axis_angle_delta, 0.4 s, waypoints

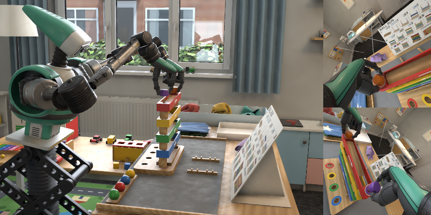R 525 -95 336, 0 0 -100, 82 57 0, 18, tips 15 24 124, 15 68 126, 7 45 63, -10 43 56, -22 42 51. L 535 183 309, 0 0 -100, -100 -9 0, 10, tips 0 -29 124, 29 -62 125, 7 -45 70, -10 -42 62, -22 -41 56. Base. Camera 731 -1541 549, -14 97 -19, 99 15 1

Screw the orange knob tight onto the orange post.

right position: 0.0 0.0 0.0; gripper: 0.3; thumb: 0.0 0.8 -0.1; index: 0.1 -0.9 -0.2; middle: 0.0 0.0 0.0; ring: 0.0 0.0 0.0; little: 0.0 0.0 0.0
left position: 0.1 0.1 0.0; gripper: 1.1; thumb: -0.6 0.1 0.0; index: 0.5 -0.3 0.0; middle: 0.0 0.0 0.0; ring: 0.0 0.0 0.0; little: 0.0 0.0 0.0
base: 0.0 0.0 0.0
